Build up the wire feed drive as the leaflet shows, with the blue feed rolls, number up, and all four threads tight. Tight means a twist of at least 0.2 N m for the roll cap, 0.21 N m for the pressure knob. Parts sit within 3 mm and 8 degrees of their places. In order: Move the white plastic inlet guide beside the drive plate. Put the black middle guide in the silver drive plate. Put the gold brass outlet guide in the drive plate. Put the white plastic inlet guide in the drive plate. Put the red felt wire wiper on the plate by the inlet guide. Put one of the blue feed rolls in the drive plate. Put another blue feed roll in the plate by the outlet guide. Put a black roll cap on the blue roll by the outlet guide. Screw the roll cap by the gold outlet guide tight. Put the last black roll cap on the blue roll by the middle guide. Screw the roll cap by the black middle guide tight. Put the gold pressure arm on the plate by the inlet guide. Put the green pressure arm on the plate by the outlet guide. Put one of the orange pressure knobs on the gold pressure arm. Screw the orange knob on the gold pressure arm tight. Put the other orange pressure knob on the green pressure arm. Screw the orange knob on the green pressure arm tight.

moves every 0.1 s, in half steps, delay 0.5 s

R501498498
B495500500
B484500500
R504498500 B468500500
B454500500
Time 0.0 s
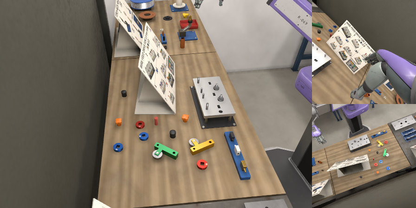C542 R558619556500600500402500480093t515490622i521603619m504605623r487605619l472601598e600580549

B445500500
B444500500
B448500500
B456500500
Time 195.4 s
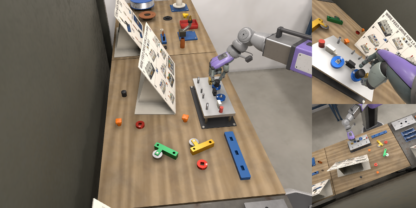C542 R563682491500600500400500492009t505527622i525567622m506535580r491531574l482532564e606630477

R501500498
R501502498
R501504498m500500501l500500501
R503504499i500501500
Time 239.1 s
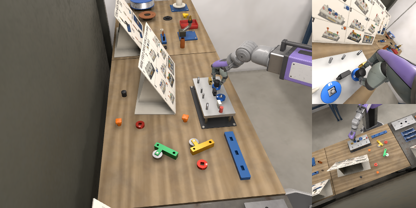C542 R564684492500600500442500582004t509529621i517563622m507532570r492529564l483531556e602631454

R499500497498572499500
R498498499501584498500
R498498499501586498500
R497498498501586498500
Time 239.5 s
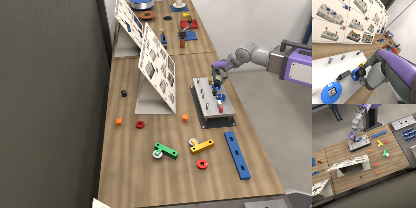C542 R564684492500600500446500584004t509529621i517564623m507532570r492529564l483531556e601631454

R497498498500586500500t513513496i500491498
R498498499501586498500
R497498498499586497500t509511497i501491498
R496500500498586499500t509515497i502488497
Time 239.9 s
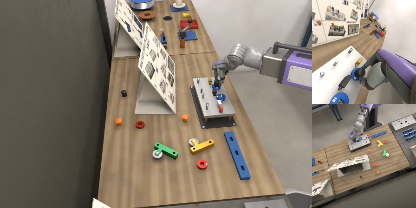C542 R565684492500600499496501600002t509530621i517561622m507532570r492529564l483531556e590631450

R497498501498586499500t509515497i502488496
R498498499498584499500i502488496
R498498499498568499500t511513497i502488496
R497498501498538499500
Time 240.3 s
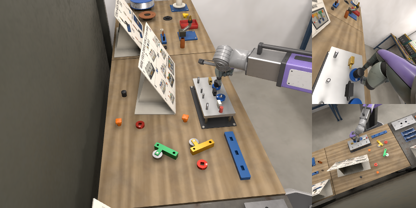C542 R566684491500600500551500586000t507533620i516558621m507532570r492529564l483531556e576631452

hold
hold
Rt512511497i502488496
R500500500500500500500
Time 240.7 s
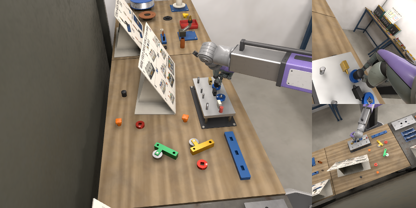C542 R567684491499600501589500546000t504539619i517555621m507532570r492529564l483531556e565632460

Rt512505499i500495498m500500504r499500502l500500502
Rt510493501i498508501m500502509r499501507l500500508
Rt508485502i497517503m500502513r499502512l499501509
Rt509484502i498518502m500502507l499502511
Rt511484503i499511501m499503508r500502506
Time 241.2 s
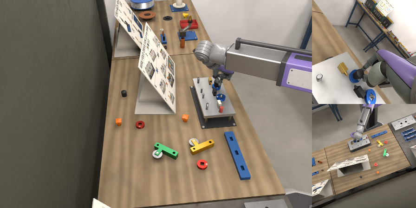C542 R567684491500600501591500541000t504540620i518554621m507532570r492529564l483531556e564632461

Rt514487502l500501505
Rt513493501m500501503
Rt509498500m500500501
Rt504501499
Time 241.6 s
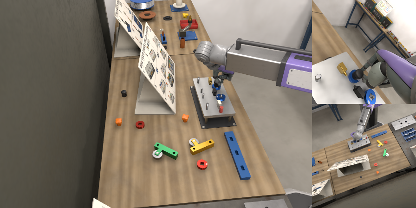C542 R567684490500600501591499541002t505532620i516566623m507534581r491530574l482531564e564632461

Rt497505500
Rt494505500
Rt493506500
Rt494506499
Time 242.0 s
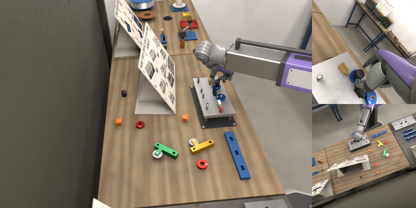C542 R567684491500600501591500541022t520517623i515572623m506536586r491532578l482532570e564632461

Rt496507499
hold
R500498500500486500500t499506499
R498498499500462500500t499507499
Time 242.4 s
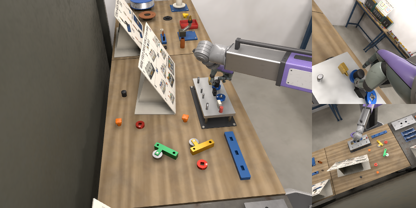C542 R567684491500600501591500541020t517519623i515573623m506536587r491532578l482532570e564632461

R499498497500442500500
R499498497500434500500t500505499
R498498496502432501500
R499498495502430501500t501502499
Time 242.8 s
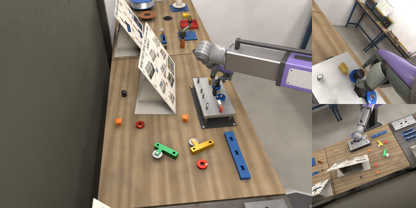C542 R566684491500600501590500544018t514521622i515573623m506536587r491532578l482532570e564632461

R499498495502432501500t501499500
R499498497499432502500t501497501
R499500497499432502500t501496501
R499498497502432501500
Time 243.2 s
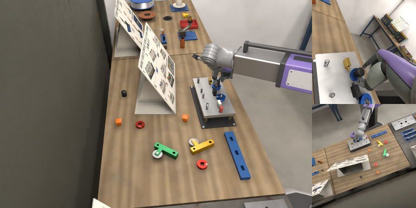C542 R566684490500600500564500577013t513526622i515573623m506536587r491532578l482532570e572631453

R499498497502432501500
R499498497501432503500
R500500500499432502500
R500500500501432503500i500499500
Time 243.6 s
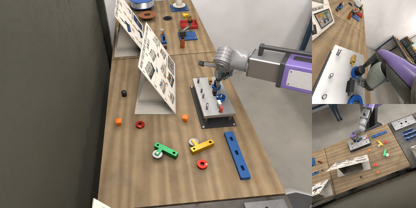C542 R565684490500600499522501597015t514524622i515573623m506536587r491532578l482532570e584631448

R500500500501432503500
R501498498501434503500i500498500
R498498499500436500500
R498498499500438500500i501496499
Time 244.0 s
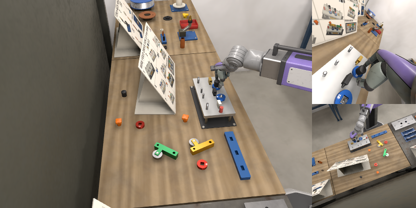C542 R565684489500600499477501597017t515523622i515574623m506536587r491532578l482532570e595631448

R500500500499438502500
R503500499499436502500
R501498498499434502500i500497500
R501498498499432502500
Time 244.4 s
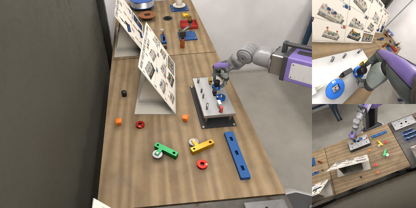C542 R565684489500600499436500577017t515523622i515574623m506536587r491532578l482532570e604631454

R500498500499432502500i500497500
R500500500497432501500
R500500500497432501500
R503500499498432499500i500499500
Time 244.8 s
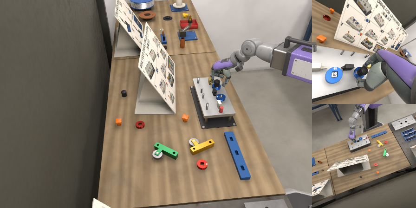C542 R565684489500600499409500542016t515523622i515573623m506536587r491532578l482532570e608631463

R503498499500432500500i500501500
R501498498498440499500
R500498500497464501500i500501500
R500500500
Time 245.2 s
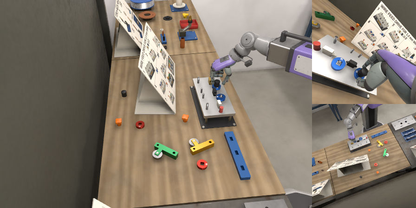C542 R565684490500600499400500497015t515523622i515571623m506536587r491532578l482532570e608631475

hold
hold
hold
hold
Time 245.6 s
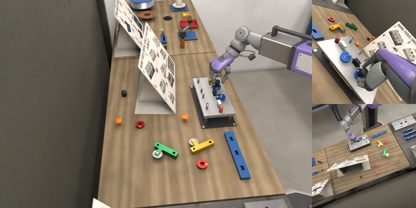C542 R565684490500600499409500459016t515523622i515571623m506536587r491532578l482532570e604631485

hold
Rt500503500
Rt500505500i500498500
Rt500505500
Rt500505500i500498500
Rt500505500i500498500
Rt500504500i500498500
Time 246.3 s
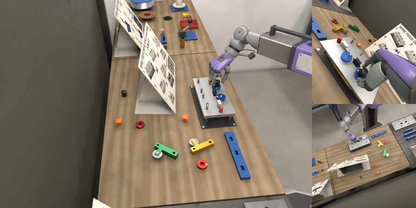C542 R565684490500600498409499459015t515523622i515571623m506536587r491532578l482532570e604632485

Rt500504500i500497500
Rt500500499
Rt500503499
Rt501508497i501494499m500499497r500499496l501500497
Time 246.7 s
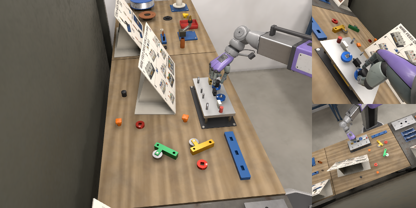C542 R565684490500600498409499459007t515530622i515569623m506536587r491532578l482532570e604632485

Rt501510497i501491499m500498496l502499496
Rt501511497i501490498m500498496r500499496
Rt501511497m500498496r500499496l502499496
Rt501511497i501490498m500498496r500499496l501499496
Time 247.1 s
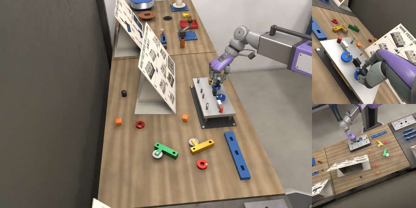C542 R565684490500600498409499459005t515532622i515567623m506536586r492532578l482532570e604632485

Rt501512496m500499496r500499496l501499496
Rm501499496r500499496l501499496
Ri501489498m501499496r500499496l501500497
Rm500499496r500499496
Rt501512496m500499496r500499496l500501498
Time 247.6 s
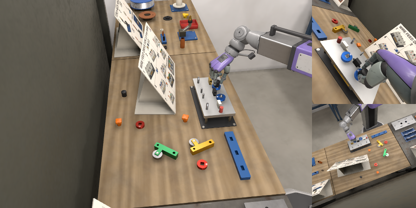C542 R565684490500600498409499459002t515533622i515567623m506533581r492530573l483531564e604632485

Rt501513496i502488498m500499496r500500496
Rm500500497r500500496l500501498
R500498500501524498500m500500497
R500498500501556498500t501514495i501488497m500501498r500500497
R501500498500580500500i501487497
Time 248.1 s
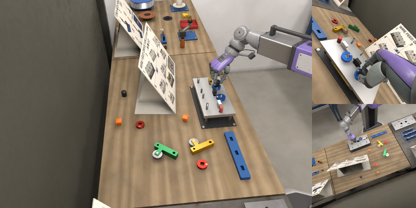C542 R565684490500600498409499459001t515533622i515567623m507532575r492529568l484530559e604632485

R501500498502588501500t503514495
R502498501503588499500
R502498501503588499500
R501498503502582501500t502508497
